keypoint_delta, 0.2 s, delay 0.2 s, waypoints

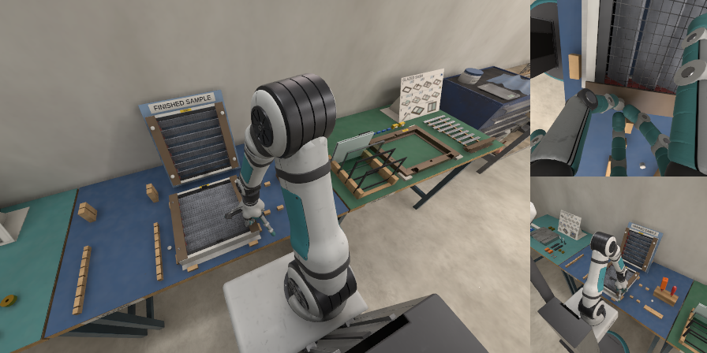R -54 774 408, 1 100 0, 37 0 93, 13, tips 0 -14 146, 109 -35 133, 8 11 146, -9 13 146, -110 -36 132. Base. Camera 845, 0 76 64, 100 0 0

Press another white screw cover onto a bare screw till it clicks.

R500495500502499505499499496t500501500i501500499m500499500r500499500l501500500 B500499500
